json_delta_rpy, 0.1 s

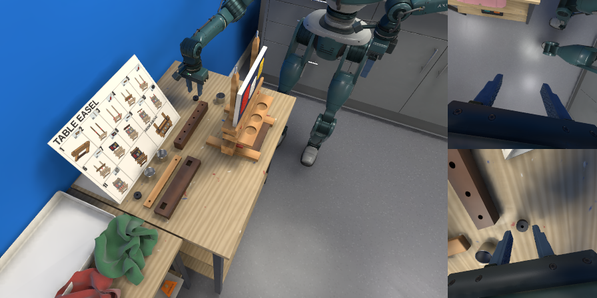R 562 -380 52, 0 0 -100, 4 -100 0, 37. L 339 191 265, 1 0 -100, -100 -1 -1, 70. Base. Camera 1285 167 921, -50 -28 -82, -50 86 1

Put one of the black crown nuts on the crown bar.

{"right": {"position": {"x": 0.1, "y": 0.1, "z": -7.4}, "rotation": {"roll": 0.0, "pitch": 0.0, "yaw": -0.4}, "grip": 0.30}}
